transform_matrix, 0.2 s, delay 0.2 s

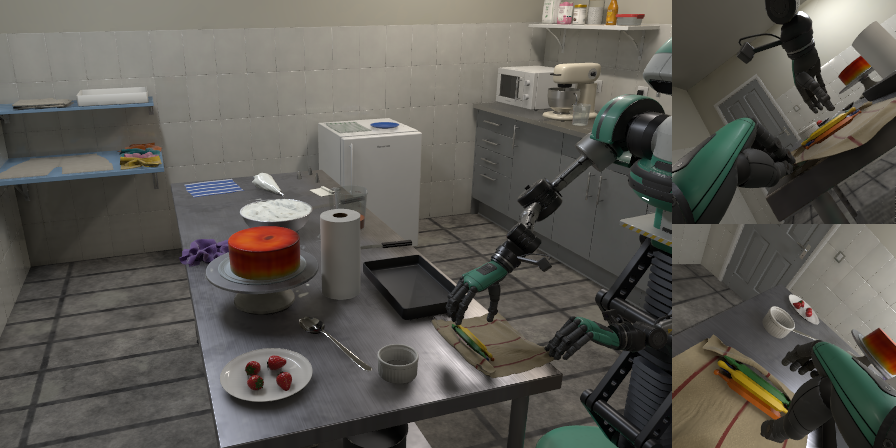R 593 -13 909, 18 1 -98, 98 6 18, 80, tips 15 -1 124, 21 94 126, 4 94 125, -12 95 121, -27 93 108. L 460 110 864, 80 -16 -58, -57 11 -82, 0, tips 14 -45 124, 21 -51 126, 3 -50 126, -12 -47 122, -28 -49 109. Base. Camera 1301 1046 1594, -31 -89 -34, -94 33 -1
right matrix: -0.059 0.982 0.182 0.593 0.998 0.057 0.014 -0.013 0.003 0.182 -0.983 0.909; gripper: 0.080; thumb: 0.015 -0.001 0.124; index: 0.021 0.094 0.126; middle: 0.004 0.094 0.125; ring: -0.012 0.095 0.121; little: -0.027 0.093 0.108
left matrix: -0.197 -0.565 0.801 0.460 -0.980 0.110 -0.164 0.110 0.004 -0.817 -0.576 0.864; gripper: 0.000; thumb: 0.014 -0.045 0.124; index: 0.021 -0.051 0.126; middle: 0.003 -0.050 0.126; ring: -0.012 -0.047 0.122; little: -0.028 -0.049 0.109
base: 0.000 0.000 0.000

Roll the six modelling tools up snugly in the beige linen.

right matrix: -0.075 0.915 0.396 0.559 0.997 0.067 0.034 -0.040 0.004 0.397 -0.918 0.920; thumb: 0.015 -0.001 0.125; little: -0.028 0.095 0.107
left matrix: -0.197 -0.565 0.801 0.459 -0.980 0.110 -0.163 0.110 0.004 -0.818 -0.576 0.864; thumb: 0.020 -0.078 0.106; index: 0.019 -0.030 0.116; middle: 0.005 -0.039 0.120; little: -0.027 -0.050 0.110
